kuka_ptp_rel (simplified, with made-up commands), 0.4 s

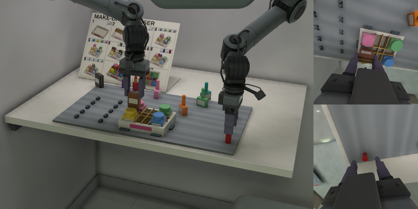R joints 48 29 -132 123 -49 -63 112, 59 -155 69, 0 0 -100, 89 -45 0, 56. L joints 62 35 -111 120 -67 -38 143, 243 146 122, 0 0 -100, -46 -89 0, 43. Torso joints 583. Base. Camera -1319 312 767, 90 -14 -40, -14 -99 3

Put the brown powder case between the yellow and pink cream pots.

L: PTP_REL {A1 -0.35, A2 -0.13, A3 0.03, A4 -0.72, A5 0.49, A6 -0.05, A7 -0.72}
L: GRIP(33.1)
